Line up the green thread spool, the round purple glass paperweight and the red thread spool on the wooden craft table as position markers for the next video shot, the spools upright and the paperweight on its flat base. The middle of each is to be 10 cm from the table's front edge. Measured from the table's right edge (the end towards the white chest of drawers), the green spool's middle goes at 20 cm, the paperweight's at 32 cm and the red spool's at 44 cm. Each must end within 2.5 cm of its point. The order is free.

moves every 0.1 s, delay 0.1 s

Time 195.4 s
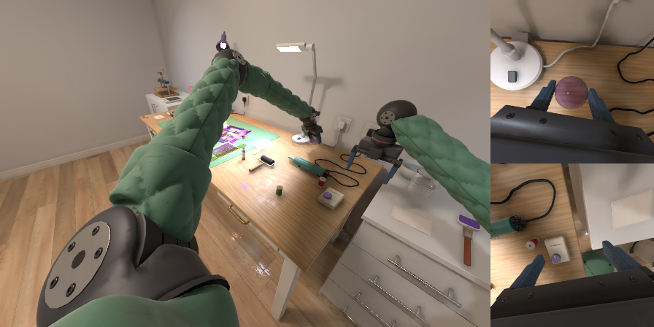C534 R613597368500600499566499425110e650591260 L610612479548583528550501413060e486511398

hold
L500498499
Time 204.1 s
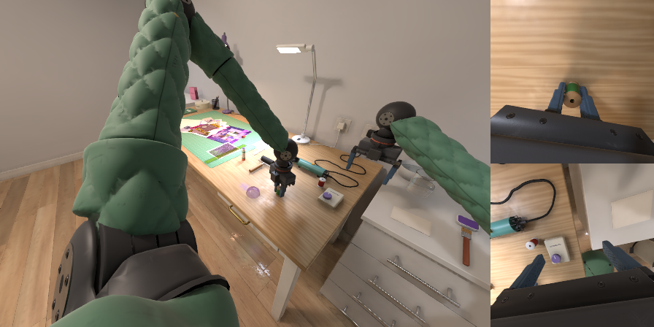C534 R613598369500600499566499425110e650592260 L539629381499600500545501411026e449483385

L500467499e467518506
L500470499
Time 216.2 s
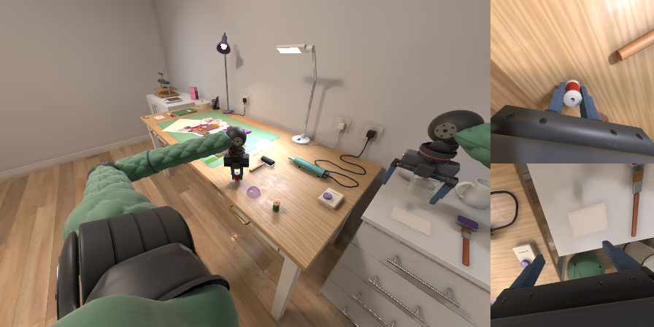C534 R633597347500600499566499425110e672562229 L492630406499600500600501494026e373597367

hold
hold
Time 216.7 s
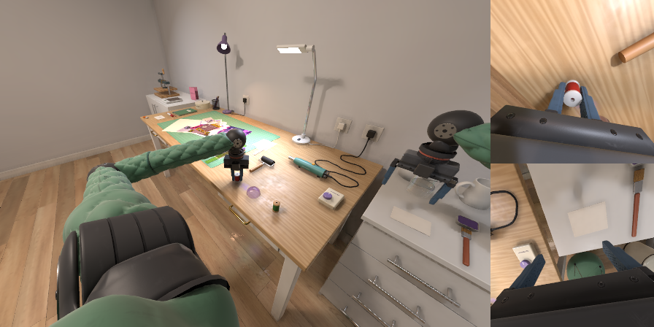C534 R633597347500600499566499425110e672562229 L492631406499600500600501494026e373597367

hold
L500499499
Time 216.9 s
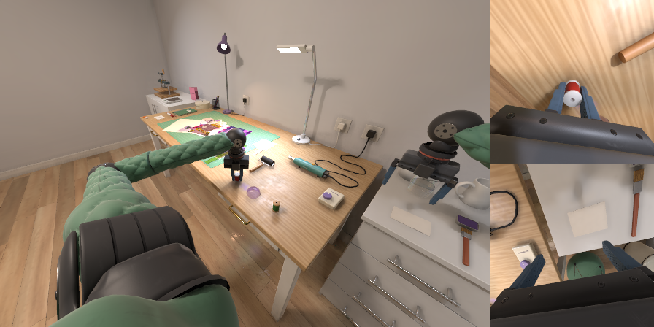C534 R633597347500600499566499425110e672562229 L492631406499600499600501494026e373597367

hold
hold
L500500499500500500534
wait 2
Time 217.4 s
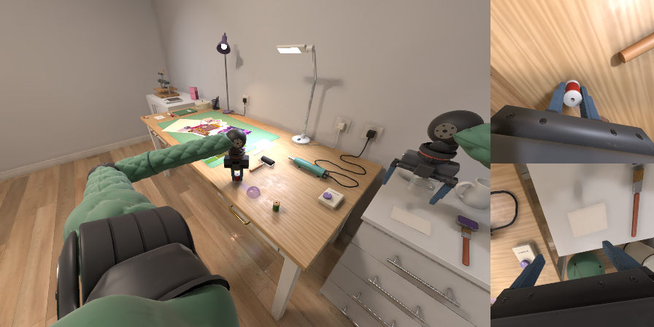C534 R633597347500600499566499425110e672562229 L492631406499600499600501494026e374597367

hold
hold
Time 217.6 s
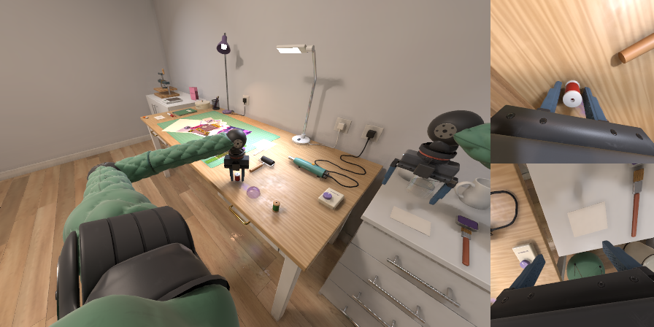C534 R633597347500600499566499425110e672562229 L492631406499600499600501494060e374597367

L500497498
L500493498
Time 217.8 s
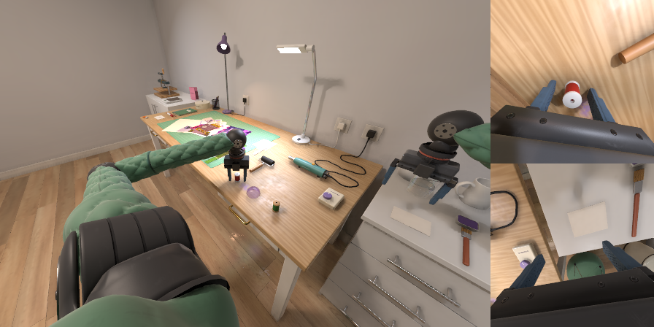C534 R633597347500600499566499425110e672562229 L492631406499600499600501494060e374597367

L500485498
L499473498e503485508
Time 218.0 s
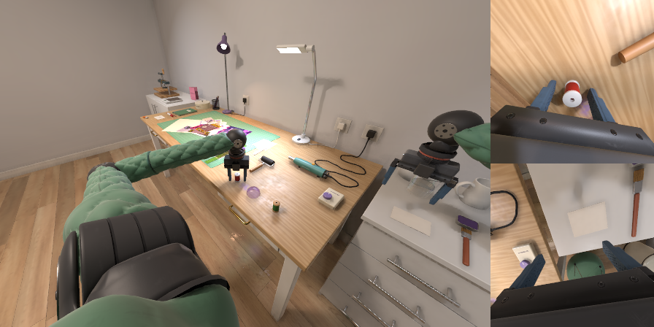C534 R633597347500600499566499425110e672562229 L492629406499600499600501494060e374597368

L499461498
L498453498e503475512
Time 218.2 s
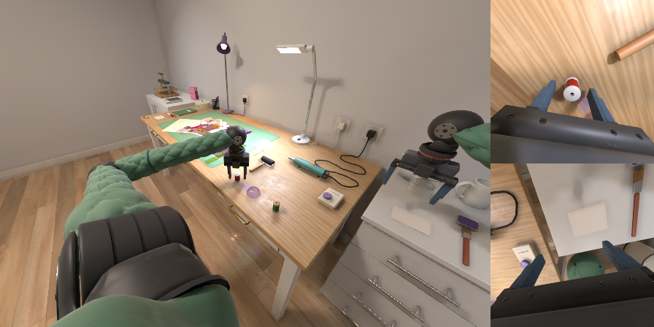C534 R633597347500600499566499425110e672562229 L492624406499600499600501494060e374594369

L496453498e501469511
L496456497
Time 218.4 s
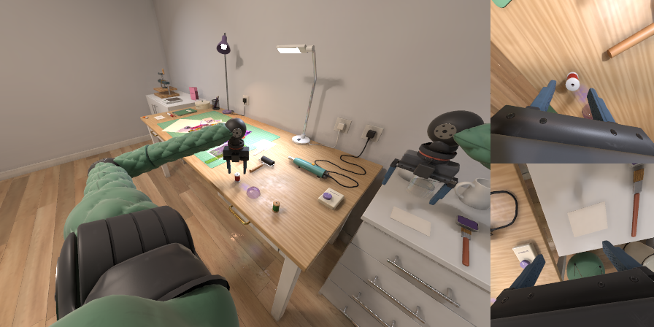C534 R633597347500600499566499425110e672562229 L491612406499600500600501494060e374589371

L497463496
L498470496
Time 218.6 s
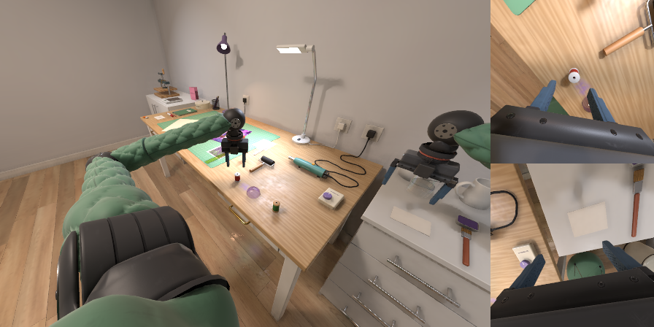C534 R633597347500600499566499425110e672562229 L490606405499600500600501494060e375587372

L498478497
L499485497
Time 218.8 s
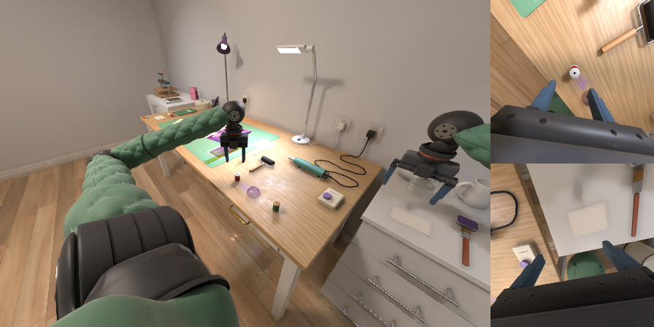C534 R633597347500600499566499425110e672562229 L490601405499600499600501494060e375585373

hold
hold
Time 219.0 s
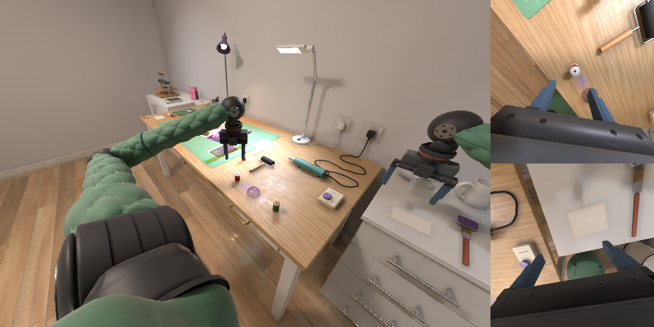C534 R633597347500600499566499425110e672562229 L490599404499600499600501494060e375585373

hold
hold
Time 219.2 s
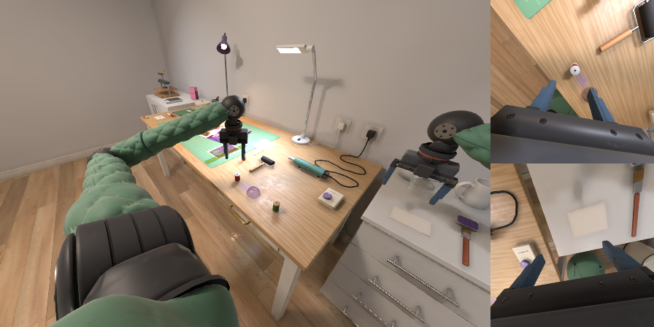C534 R633597347500600499566499425110e672562229 L490599404499600499600501494060e375585373

hold
hold
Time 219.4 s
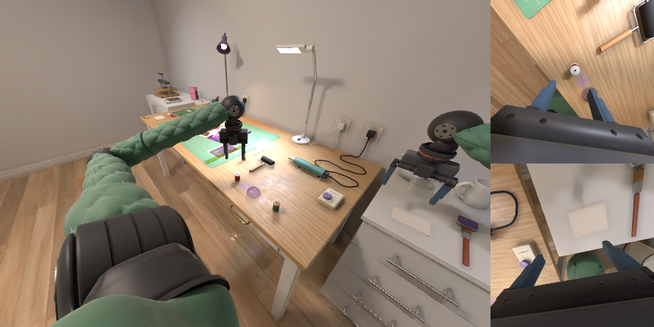C534 R633597347500600499566499425110e672562229 L490599404499600499600501494060e375585373

hold
hold
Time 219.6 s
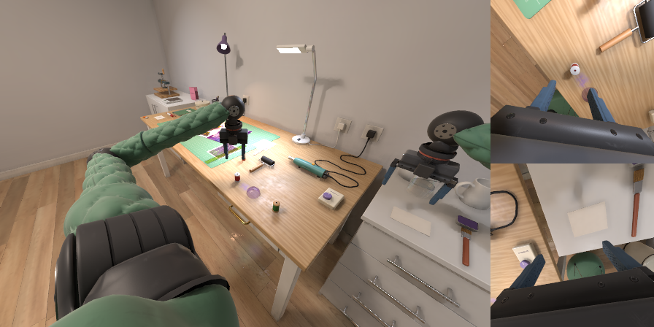C534 R633597347500600499566499425110e672562229 L490599404499600499600501494060e375585373

hold
hold
